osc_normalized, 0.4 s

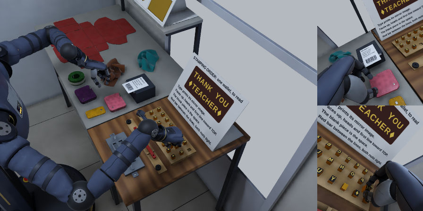R 662 -311 76, 5 0 -100, 99 13 5, 3, tips 15 34 124, 17 58 126, 7 44 66, -10 41 58, -21 41 53. L 483 91 143, 3 -24 -97, -99 -13 0, 11, tips 15 -28 124, 15 -65 125, 6 -44 74, -10 -40 66, -22 -39 59. Camera 346 -934 1061, 26 63 -73, 92 -38 0

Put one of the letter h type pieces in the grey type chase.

[-0.585, 0.152, 0.003, 0.000, 0.000, 0.000, 1.00, 0.000, 0.000, 0.000, 0.000, 0.000, 0.000, 0.000, 0.004, -0.010, 0.001, 0.007, -0.006, -0.004, 0.004, -0.006, 0.000, 0.000, 0.000, 0.000, 0.000, 0.000, 0.77, 0.000, 0.000, 0.000, 0.000, 0.000, 0.000, 0.000, 0.000, 0.000, 0.000, 0.000, 0.000, 0.000, 0.000, 0.000]
